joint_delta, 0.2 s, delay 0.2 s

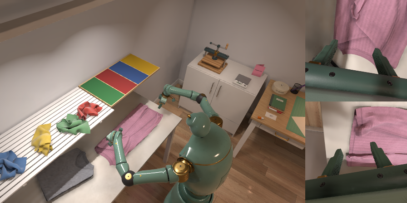R joints 92 49 -70 84 112 -101 -143, 632 -299 897, 23 15 -96, -46 89 3, 60. L joints 92 49 -70 87 100 -91 -26, 660 285 910, 40 -13 -91, -91 -2 -40, 77. Torso joints 214. Base. Camera -63 903 2302, 39 -60 -70, -79 -60 8

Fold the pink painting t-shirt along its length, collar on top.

R500494493496500490502493 L503470495469498486442490 B500500500
